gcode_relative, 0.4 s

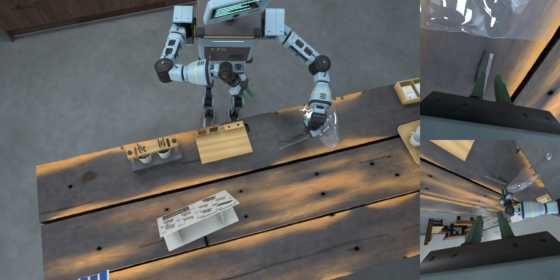R 462 111 1171, 30 64 -71, -91 42 0, 32. L 514 495 830, 0 0 -100, 92 40 0, 21. Base. Camera 1390 -88 2741, -40 0 -92, -1 100 0

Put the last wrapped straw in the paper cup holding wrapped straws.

T2 G91 G1 X-12.1 Y20.9 Z-38.7
